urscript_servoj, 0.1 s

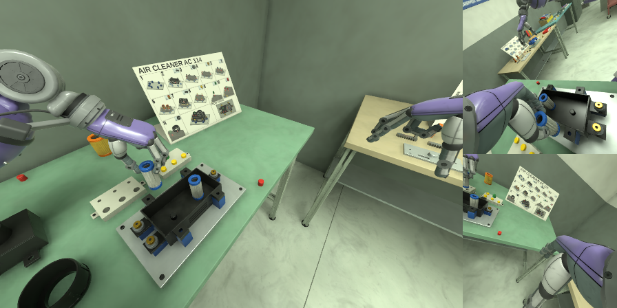R joints 109 91 -59 116 99 -71 1, 439 -349 1052, -1 0 -100, 90 43 -1, 96, tips 15 -12 123, 23 106 124, 6 106 125, -10 41 66. L joints 88 61 -41 112 103 -83 -31, 450 193 995, 1 0 -100, -21 98 0, 24, tips 15 -25 124, 24 -64 126, 7 -65 125, -10 -44 55. Torso joints 381. Base. Head 0 41. Camera 186 0 1268, 75 0 -66, 0 -100 0
servoj([1.9009, 1.5917, -1.0218, 2.0322, 1.7259, -1.2454, 0.0204]) # right
rq_move(0) # right
set_thumb([0.015, -0.012, 0.123]) # right
set_index([0.023, 0.106, 0.124]) # right
set_middle([0.006, 0.106, 0.125]) # right
set_ring([-0.010, 0.041, 0.066]) # right
servoj([1.5418, 1.0651, -0.7074, 1.9587, 1.7981, -1.4527, -0.5482]) # left
rq_move(190) # left
set_thumb([0.015, -0.025, 0.124]) # left
set_index([0.024, -0.064, 0.126]) # left
set_middle([0.007, -0.065, 0.125]) # left
set_ring([-0.010, -0.044, 0.055]) # left
set_torso([0.381])
set_base([0.000, 0.000, 0.0000])
set_head([0.0016, 0.7196])

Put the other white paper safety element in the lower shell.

set_index([0.023, 0.106, 0.125]) # right
servoj([1.5487, 1.0324, -0.7038, 2.0672, 1.8507, -1.4823, -0.5328]) # left
rq_move(230) # left
set_thumb([0.016, -0.042, 0.120]) # left
set_index([0.023, -0.056, 0.123]) # left
set_middle([0.006, -0.056, 0.122]) # left
set_ring([-0.010, -0.043, 0.056]) # left
